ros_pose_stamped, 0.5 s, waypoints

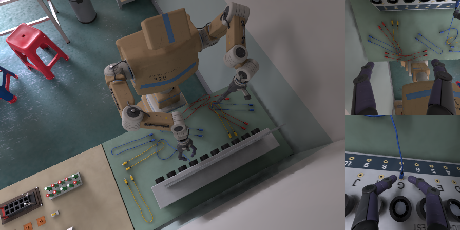R 543 -105 957, 49 4 -87, -7 100 0, 24, tips 0 -21 146, 0 20 146. L 394 194 1197, 0 0 -100, 0 -100 0, 126, tips 0 75 146, 0 -74 147. Base. Camera 663 -278 2144, -31 16 -94, 45 89 1
right_pose: {position: {x: 0.5434, y: -0.1047, z: 0.9567}, orientation: {x: -0.034, y: 0.967, z: 0.009, w: 0.252}}
right_gripper: {position: 0.0237}
right_thumb: {thumb_x: 0.0000, thumb_y: -0.0206, thumb_z: 0.1460}
right_index: {index_x: 0.0000, index_y: 0.0197, index_z: 0.1463}
left_pose: {position: {x: 0.3936, y: 0.1941, z: 1.1970}, orientation: {x: 1.000, y: 0.000, z: -0.002, w: 0.000}}
left_gripper: {position: 0.1261}
left_thumb: {thumb_x: 0.0000, thumb_y: 0.0746, thumb_z: 0.1460}
left_index: {index_x: 0.0000, index_y: -0.0741, index_z: 0.1465}
base: {forward: 0.0000, left: 0.0000, turn_left: 0.000}

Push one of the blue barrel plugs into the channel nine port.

right_pose: {position: {x: 0.5052, y: -0.1092, z: 0.9634}, orientation: {x: -0.199, y: 0.947, z: 0.051, w: 0.246}}
right_gripper: {position: 0.0247}
right_thumb: {thumb_x: 0.0000, thumb_y: -0.0205, thumb_z: 0.1461}
right_index: {index_x: 0.0000, index_y: 0.0202, index_z: 0.1463}
left_pose: {position: {x: 0.3940, y: 0.1939, z: 1.1969}, orientation: {x: 1.000, y: 0.000, z: -0.001, w: 0.000}}
base: {forward: 0.0002, left: 0.0001, turn_left: 0.000}
